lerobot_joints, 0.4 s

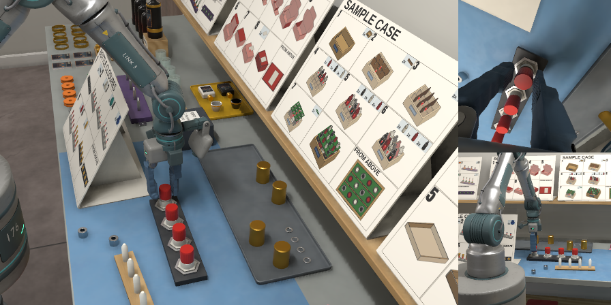R joints -11 37 109 -1 35 75, 543 95 59, 0 -1 -100, 89 45 -1, 38. Torso joints 167. Base. Camera 713 -993 881, -2 84 -54, 100 4 2
{"j1.pos": -10.8, "j2.pos": 36.6, "j3.pos": 108.7, "j4.pos": -1.0, "j5.pos": 34.8, "j6.pos": 74.7, "grip.pos": 42, "t1.pos": 166.6, "forward.pos": 0.0, "left.pos": 0.0, "turn_left.pos": 0.0}

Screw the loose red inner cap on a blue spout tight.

{"j1.pos": -10.6, "j2.pos": 36.3, "j3.pos": 109.0, "j4.pos": -1.0, "j5.pos": 34.9, "j6.pos": 74.6, "grip.pos": 0, "t1.pos": 166.6, "forward.pos": 0.2, "left.pos": 0.0, "turn_left.pos": 0.0}
